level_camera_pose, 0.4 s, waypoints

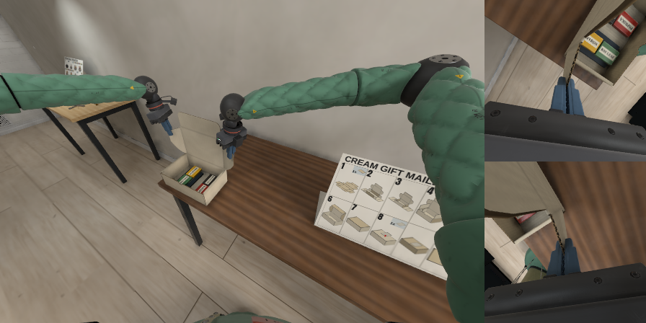R -47 425 512, -10 99 6, 74 3 67, 2. L -345 419 676, 23 97 -7, -16 -3 -99, 2. Base. Head 0 41. Camera 622, 0 67 74, 100 0 0
R488606378490599506574503567002 L414605419523597493484497401002 B500500500 E500500

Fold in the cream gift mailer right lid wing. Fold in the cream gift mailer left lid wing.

R485606376494599509591502542000 L414605415522597500514497401000
